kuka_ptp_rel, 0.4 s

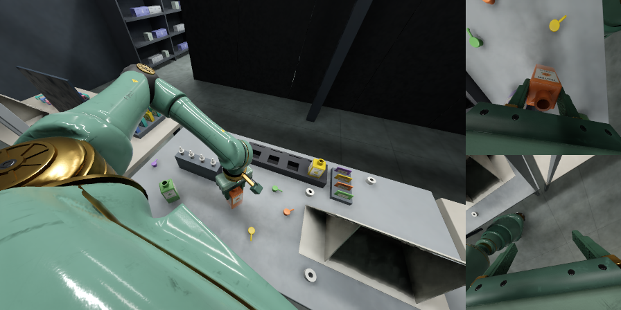R joints 109 13 67 106 23 131 8, 199 -583 439, 0 0 -100, 0 -100 0, 110. L joints 92 51 -121 129 89 -79 -2, 317 218 124, 0 1 -100, -95 31 0, 50. Torso joints 401. Base. Head 39 49. Camera 105 50 635, 51 42 -75, 63 -77 0

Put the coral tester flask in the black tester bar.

R: PTP_REL {A1 0.06, A2 0.01, A3 -0.03, A4 0.07, A5 -0.02, A6 -0.04, A7 -0.07}
L: PTP_REL {A1 2.18, A2 -6.70, A3 4.67, A4 -17.85, A5 12.53, A6 0.25, A7 -3.84}
L: GRIP(39.6)
